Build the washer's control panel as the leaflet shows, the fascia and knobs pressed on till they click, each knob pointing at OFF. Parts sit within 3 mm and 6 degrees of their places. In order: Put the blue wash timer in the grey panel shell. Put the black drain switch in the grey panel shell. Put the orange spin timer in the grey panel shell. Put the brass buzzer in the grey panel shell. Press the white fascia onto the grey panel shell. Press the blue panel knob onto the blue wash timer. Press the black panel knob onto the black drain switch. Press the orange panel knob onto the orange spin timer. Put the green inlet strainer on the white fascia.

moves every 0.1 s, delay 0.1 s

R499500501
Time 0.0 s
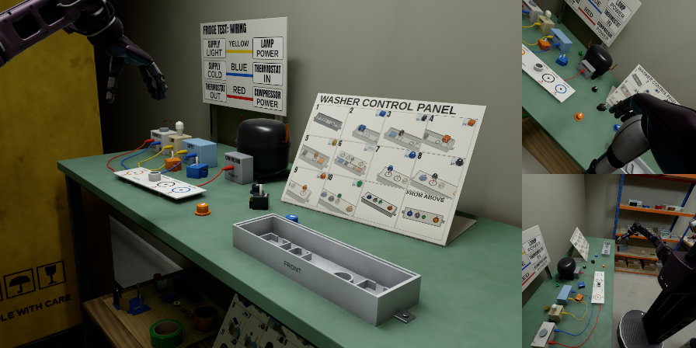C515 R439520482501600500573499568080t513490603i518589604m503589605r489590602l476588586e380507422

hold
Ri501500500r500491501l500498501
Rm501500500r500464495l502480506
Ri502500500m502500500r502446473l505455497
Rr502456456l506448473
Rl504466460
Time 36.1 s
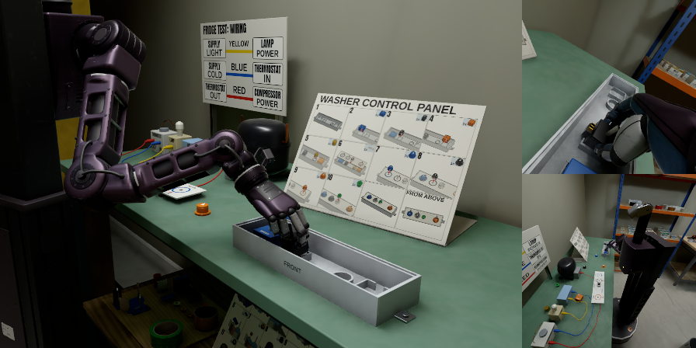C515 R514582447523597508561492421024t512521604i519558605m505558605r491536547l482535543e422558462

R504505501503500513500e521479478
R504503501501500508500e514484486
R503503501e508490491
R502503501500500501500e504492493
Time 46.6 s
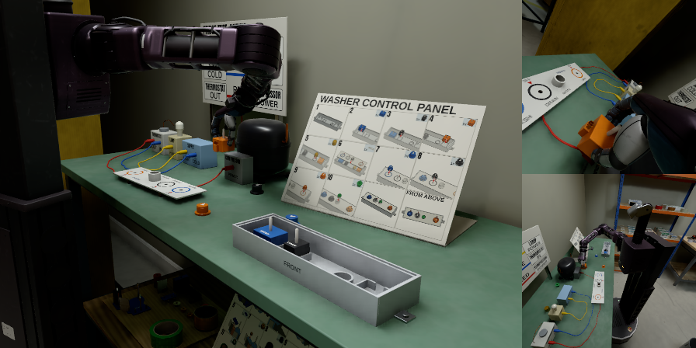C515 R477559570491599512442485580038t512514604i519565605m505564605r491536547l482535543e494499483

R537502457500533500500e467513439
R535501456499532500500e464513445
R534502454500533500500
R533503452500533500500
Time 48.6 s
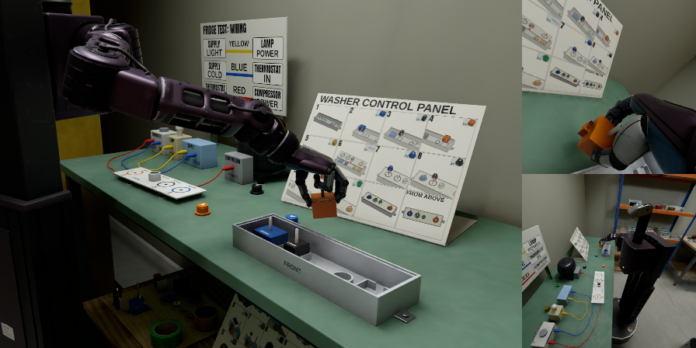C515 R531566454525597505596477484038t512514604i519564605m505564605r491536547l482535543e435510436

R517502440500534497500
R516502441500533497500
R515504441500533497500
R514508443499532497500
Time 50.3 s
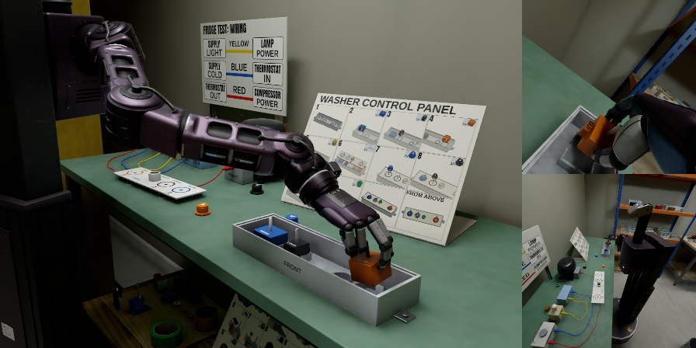C515 R540574412527595485557472423038t512514604i520565605m505564605r491536547l482535543e447525443

hold
R501500504502499500500
R503502506503499500500
R503507505
R501511503
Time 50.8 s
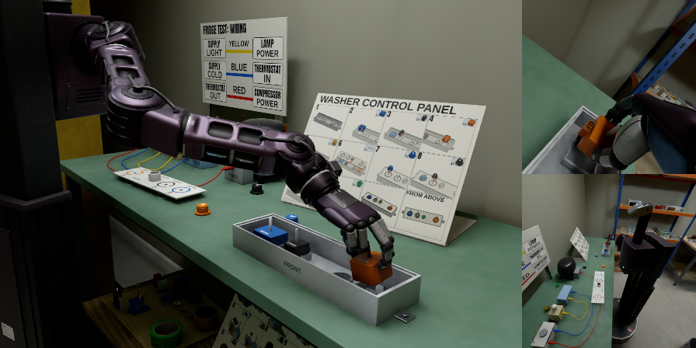C515 R541575413527595488558473423038t512514604i520565605m505564605r491536547l482535543e448525443

R500511502
R499508501
R497504502
R495502502
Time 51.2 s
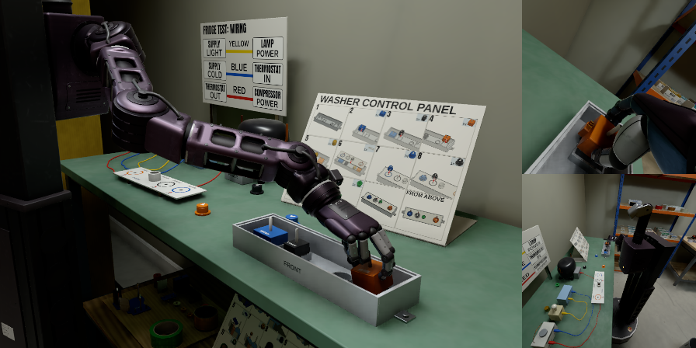C515 R541579413527595488558474423038t512514604i520565605m505564605r491536547l482535543e449527445

R494501502
R495500502501500502500
R498501501501500507500
R502502501501500511500
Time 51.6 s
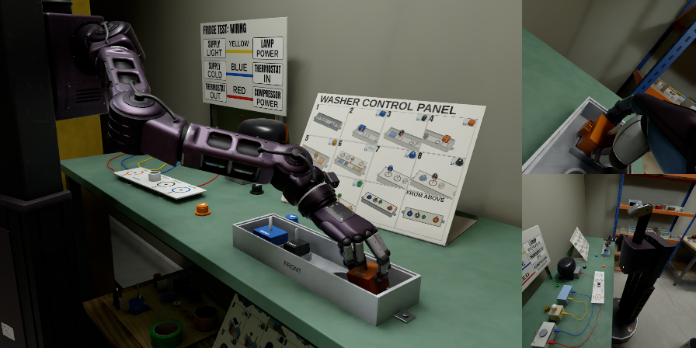C515 R539580414526596489558475423038t513515604i520565605m506565605r491536547l482535543e448526444

R503504501501500513500
R504504501501500512500
R503504501501500508500
R503503501500500504500
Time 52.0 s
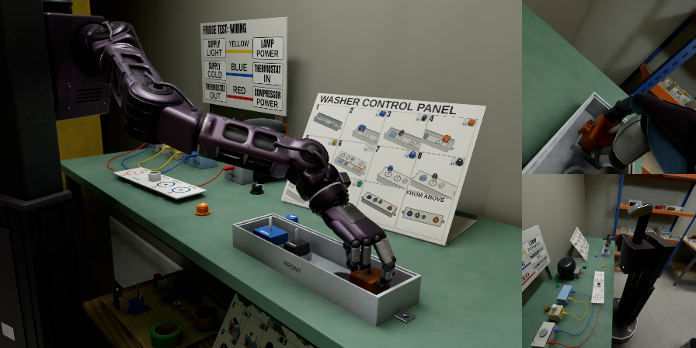C515 R541582414510599491562486422038t513514604i520565605m506565605r491536547l482535543e456522447

R502502501
R501502501
hold
hold
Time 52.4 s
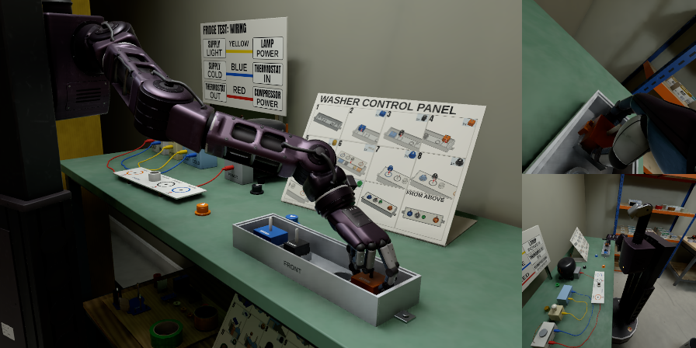C515 R542583413508599491562488422038t513514604i520565605m505565605r491536547l482535543e458523448

Rt502527492i499487498m499486496
R500499501t500510498i500495499m500495499
R500498501t500499500i500501500m500501500
R500494501t500497500i500503500m500503500
R499480503500499500500t500496500i500506500m500505500
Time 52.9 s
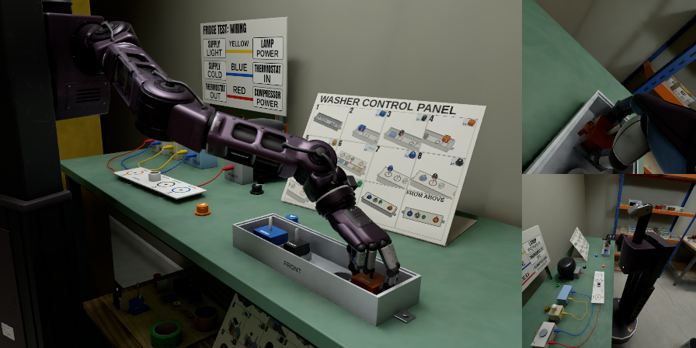C515 R542583413508599491562488422043t512511604i520567605m505566605r491536547l482535543e458522447

R498466506500497500500t500494500i500508500m500508500r500498502l500499503
R493460520500490501500t500496500i500503500m500503500r500499503
R488461536500482501500t500499500i500499500r500498506l501498505
R484469551501474502500m500498500r500500504l500499502
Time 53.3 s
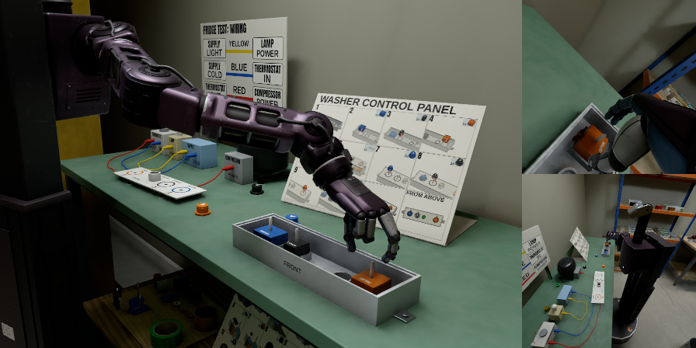C515 R540568421509599492572488431052t512507604i520572605m505571605r491535550l482534546e451515442

R481478560501469502500t500502500r500500502l501498503
R480485565501467502500r500500502
R478487566500467502500l501499502
R478488565500469503500e488488495
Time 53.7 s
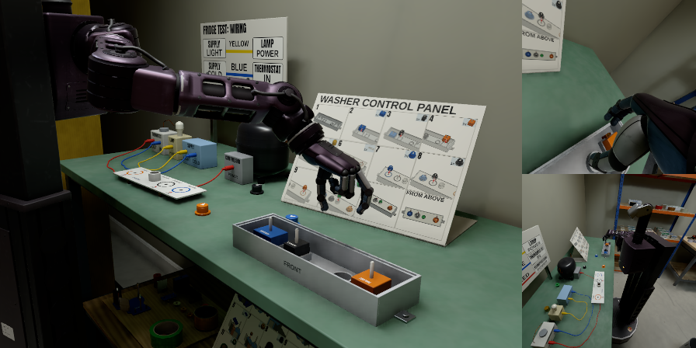C515 R533561446509599495594490469049t512508604i520570605m505570605r491534554l482532549e441509437

R478489566500470503500r500500502
R479489566500470502500l500501501
R479488567500470502500
R479489566500471502500e512489503
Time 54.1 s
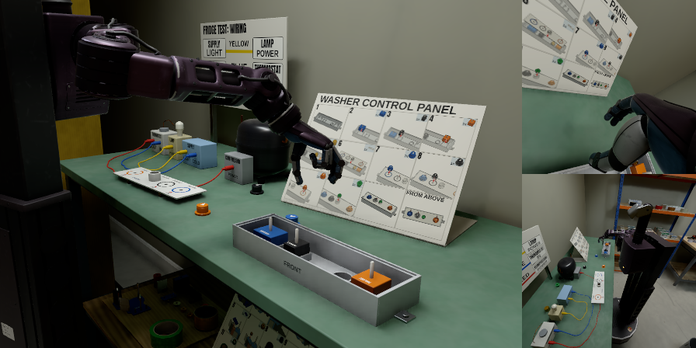C515 R525556473508600497599493510049t513508604i520570605m505570605r491534555l482533550e440503437

R478489567500471502500e517492505
R478489567500472502500e522493507
R477489567500473502500e526494509
R477489567500473501500
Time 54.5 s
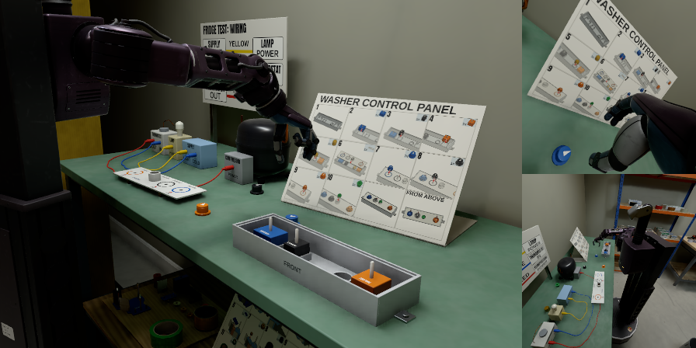C515 R517551500506600499588495547049t513508604i520570605m505570605r491534556l482533550e448500439

R477490566499474501500
R477492567499475500500
R477492567499476500500e544502526
R476493567500478500500e546504532
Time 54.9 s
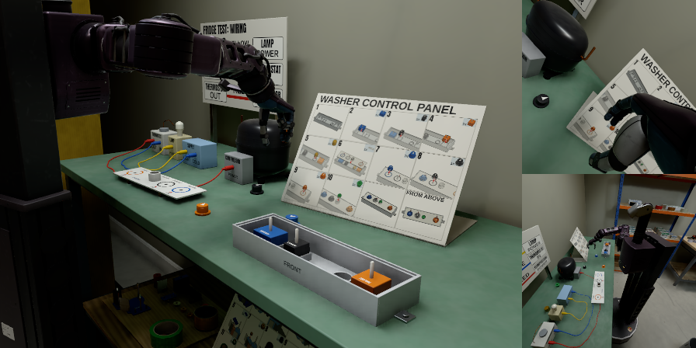C515 R508548527506600499566497575049t513508604i520570605m505570605r491534556l482533550e465499447

R475493566500479500500e546503538
R474495565500480499500
R473495565500481499500
R473496564500482499500
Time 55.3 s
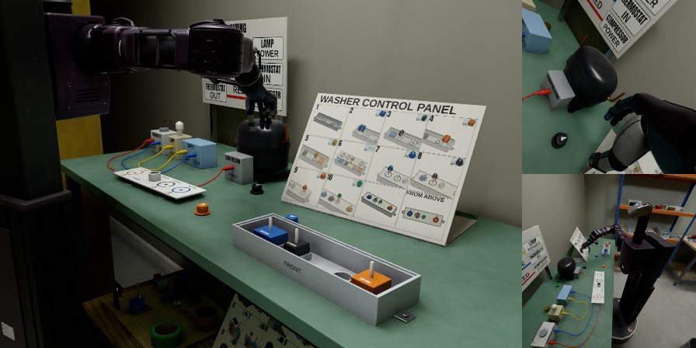C515 R497545555507600500542497591049t513508604i520570605m505570605r491534556l482533550e484499465

R474497564500483499500
R474498564501484498500
R473499565502485498500
R473500564502486498500e517499567
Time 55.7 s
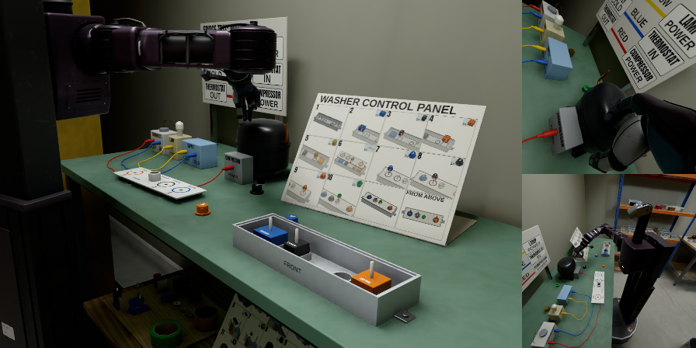C515 R487545582509600502520496598049t513508604i520570605m505570605r491534556l482533550e497499492

R473501563501487498500e509499567
R472502563502487498500e504499565
R471503563502488499500
R472503562502488499500
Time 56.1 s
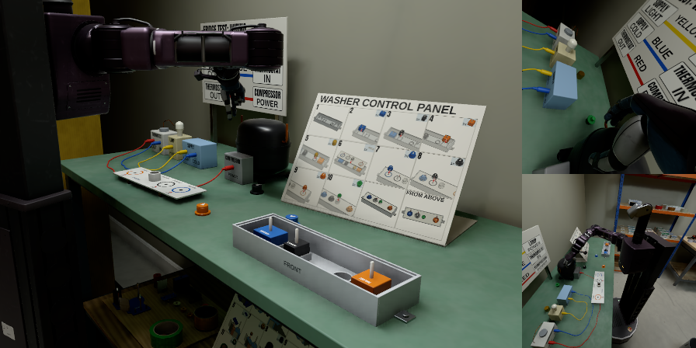C515 R475545608510599505502495600049t513508604i520570605m505570605r491534556l482533550e499499520

R472503561502488498500
R472505561503489498500
R471507560503490499500e478503555
R470510559503491499500
